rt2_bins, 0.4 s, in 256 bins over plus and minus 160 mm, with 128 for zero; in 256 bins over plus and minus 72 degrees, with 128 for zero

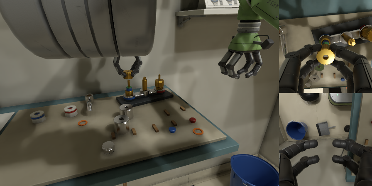R 425 -278 138, 0 0 -100, 0 100 0, 26, tips 19 -21 131, 18 21 131, -18 21 130, -18 -21 130. L 593 83 144, 0 0 -100, -6 -100 0, 15, tips 19 16 145, 18 -15 146, -18 -15 145, -18 16 145. Base. Camera -35 187 336, 89 -21 -41, -24 -97 -3

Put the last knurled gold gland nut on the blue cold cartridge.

0 128 128 128 128 128 128 202 128 128 128 128 128 128 128 128 128 128 128 128 129 127 110 128 128 139 254 128 128 128 128 128 129 128 128 129 128 128 129 128 128 128
